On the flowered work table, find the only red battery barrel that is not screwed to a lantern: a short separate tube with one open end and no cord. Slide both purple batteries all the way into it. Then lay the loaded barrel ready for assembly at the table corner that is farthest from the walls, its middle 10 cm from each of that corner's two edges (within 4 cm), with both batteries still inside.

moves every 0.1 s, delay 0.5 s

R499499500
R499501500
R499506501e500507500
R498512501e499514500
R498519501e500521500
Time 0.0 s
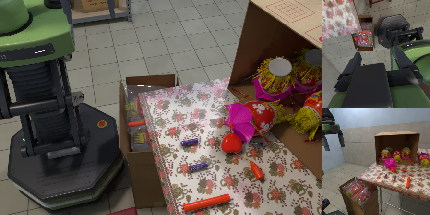C550 R456605413500600500403500476094e406510433

R499524500e502522500
R499526500e503523499
R499522500e501522499
R499519500e500521500
R499519501e500521501
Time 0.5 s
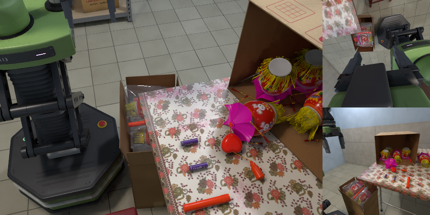C550 R456610413500600500403500475094e406514433

R499520501e500521500
R499520501e500522500
R499520500e500522500
R499520500e500522500
R499519500e499521500
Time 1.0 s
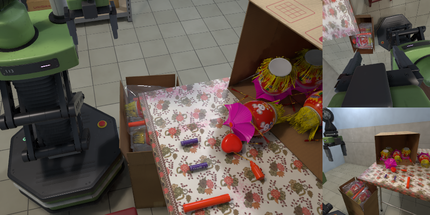C550 R456623413500600500403500476094e407526432

R499520500e500521500
R499518500e499521501
R499513501e496520502
R499506501
hold
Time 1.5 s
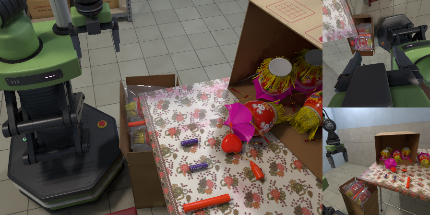C550 R456634413500600500403500475094e407537432

R499498500
hold
hold
R503501492498498498500
R509503482496495496494
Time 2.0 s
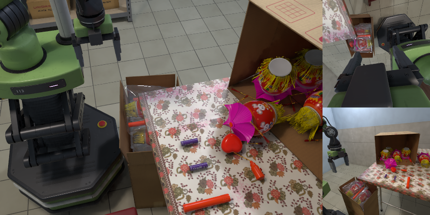C550 R456640413500600500403500475094e405545433

R515505470493492493500
R519506462491489491490
R521506457490488490500
R522506456490487489486
R523506456490487489500
R523506455489487489495
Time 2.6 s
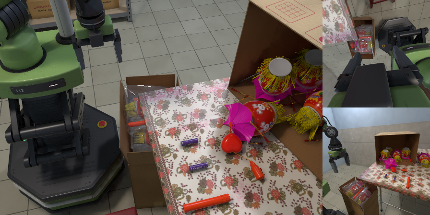C550 R458641408504600496404503471094e408545431

R524506455489487489500
R523506455489487488496
R523505456490487488500
R523505457490487489496
R522505457489487489500
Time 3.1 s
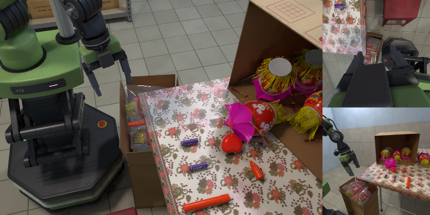C550 R470645386524596483415512449075e414549423

R522505456489487488496
R522504457490487488500
R522504458490487489495
R523504459489487489500
R523504458489488488496e506538464
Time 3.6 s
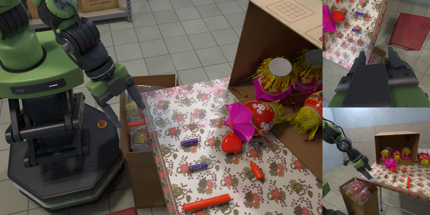C550 R483649363546585475432516429067e420557410

R523505458490487488500
R523505459490487489496
R523505459490487488500
R523506463490488489500
R523510471492490491500
